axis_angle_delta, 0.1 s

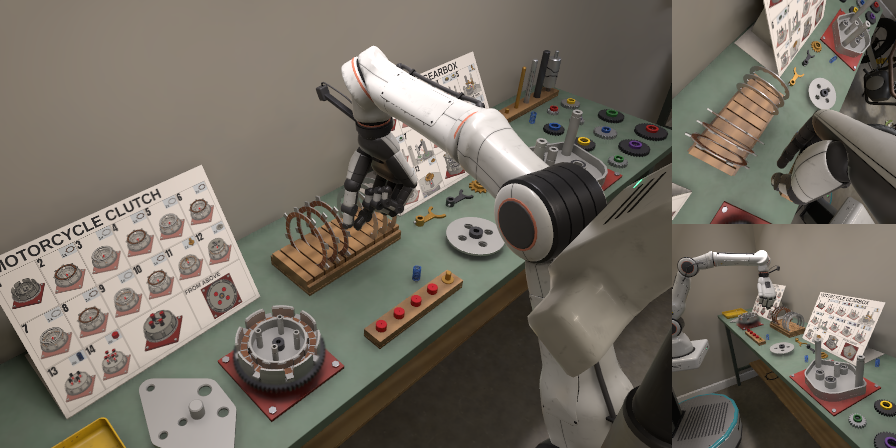R 633 116 1025, -24 49 -84, 26 -80 -54, 0, tips 21 51 176, 23 82 178, 9 62 105, -14 57 94, -31 55 84. Base. Camera -196 434 1727, 74 -25 -63, -33 -95 -1

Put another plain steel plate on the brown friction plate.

position: 3.4 -1.6 0.3; rotation: -0.89 -0.46 0.04 9.5; gripper: 0.0; thumb: 0.0 0.0 0.0; index: 0.0 0.0 0.0; middle: 0.0 0.0 0.0; ring: 0.0 0.0 0.0; little: 0.0 0.0 0.0
base: 0.0 0.0 0.0
